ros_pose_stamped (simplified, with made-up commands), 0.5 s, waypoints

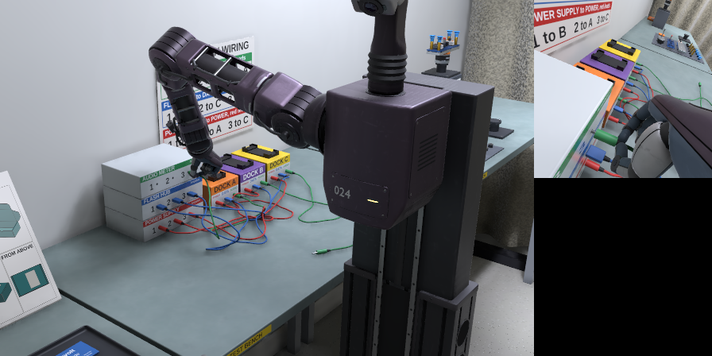R -107 -622 989, 8 -38 -92, -99 5 -11, 0, tips 13 31 91, 16 44 92, 6 38 52, -9 36 47, -19 35 43. Base. Camera 1059 560 1642, -72 -59 -37, -63 77 1
pose: {position: {x: -0.1072, y: -0.6216, z: 0.9894}, orientation: {x: 0.668, y: -0.717, z: 0.169, w: 0.102}}
gripper: {position: 0.0000}
thumb: {thumb_x: 0.0130, thumb_y: 0.0311, thumb_z: 0.0908}
index: {index_x: 0.0158, index_y: 0.0435, index_z: 0.0922}
middle: {middle_x: 0.0058, middle_y: 0.0381, middle_z: 0.0524}
ring: {ring_x: -0.0090, ring_y: 0.0362, ring_z: 0.0471}
little: {little_x: -0.0186, little_y: 0.0353, little_z: 0.0429}
base: {forward: 0.0000, left: 0.0000, turn_left: 0.000}

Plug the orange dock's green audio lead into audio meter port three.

pose: {position: {x: -0.1045, y: -0.6375, z: 0.9914}, orientation: {x: 0.669, y: -0.716, z: 0.170, w: 0.105}}
thumb: {thumb_x: 0.0165, thumb_y: 0.0474, thumb_z: 0.0807}
index: {index_x: 0.0190, index_y: 0.0283, index_z: 0.0808}
middle: {middle_x: 0.0057, middle_y: 0.0382, middle_z: 0.0523}
ring: {ring_x: -0.0082, ring_y: 0.0355, ring_z: 0.0476}
little: {little_x: -0.0183, little_y: 0.0353, little_z: 0.0428}
base: {forward: -0.0001, left: -0.0001, turn_left: 0.000}
